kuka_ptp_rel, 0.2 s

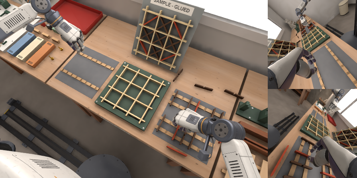R joints 68 67 -77 102 115 -60 -59, 482 -244 45, 0 8 -100, 12 99 8, 5, tips 15 32 124, 16 61 125, 6 44 74, -10 40 66, -21 39 59. L joints 90 62 -87 77 126 -83 -75, 550 344 138, 0 -1 -100, -2 100 -1, 17, tips 15 -31 124, 24 -62 125, 6 -62 125, -10 -40 66, -21 -39 59. Torso joints 655. Camera 262 -196 740, 36 27 -89, 52 -85 -5

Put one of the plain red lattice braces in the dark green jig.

R: GRIP(5.3)
L: PTP_REL {A1 -0.11, A2 0.09, A3 0.14, A4 -0.47, A5 0.00, A6 -0.35, A7 -0.44}
L: GRIP(16.4)
